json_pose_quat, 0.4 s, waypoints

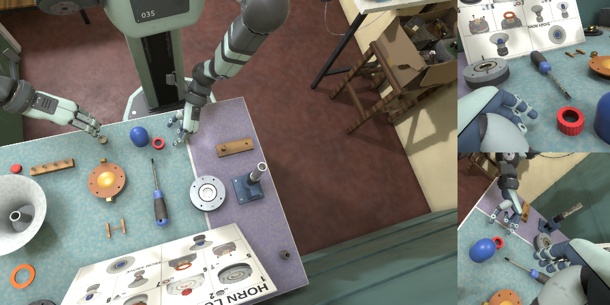R 336 -283 199, 0 0 -100, 48 88 0, 81, tips 13 -10 103, 18 89 104, 3 89 105, -11 90 102. L 361 -71 28, -5 -66 -75, -100 7 0, 33, tips 13 -8 105, 13 -71 106, 5 -36 63, -9 -33 56. Base. Camera 713 -121 807, -28 22 -93, 38 92 10
{"right": {"position": [0.336, -0.283, 0.199], "rotation": [0.001, 0.246, 0.969, -0.001], "gripper": 0.081, "thumb": [0.013, -0.010, 0.103], "index": [0.018, 0.089, 0.104], "middle": [0.003, 0.089, 0.105], "ring": [-0.011, 0.090, 0.102]}, "left": {"position": [0.361, -0.071, 0.028], "rotation": [0.261, 0.637, -0.683, 0.243], "gripper": 0.033, "thumb": [0.013, -0.008, 0.105], "index": [0.013, -0.071, 0.106], "middle": [0.005, -0.036, 0.063], "ring": [-0.009, -0.033, 0.056]}, "base": [0.000, 0.000, 0.000]}

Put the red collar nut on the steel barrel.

{"left": {"position": [0.371, -0.097, 0.027], "rotation": [0.273, 0.602, -0.714, 0.230]}}
